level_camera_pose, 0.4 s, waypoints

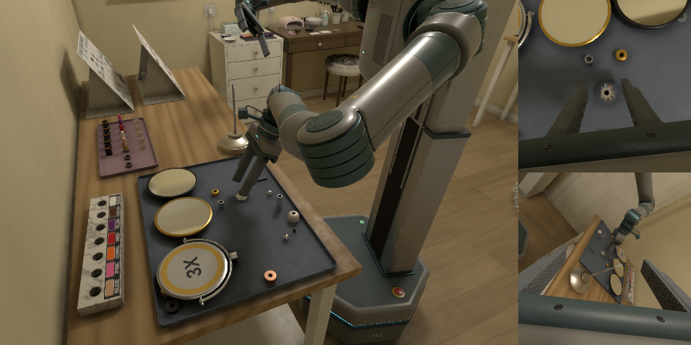R -11 307 1260, 20 33 -92, -57 -72 -39, 128. L -49 560 723, -43 89 -15, -32 0 95, 57. Base. Camera 614, 0 58 81, 100 0 0
R497577565520533408443428461128 L488640431457589485468500595057 B500500500

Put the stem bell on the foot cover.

L488649431457589485467500594057
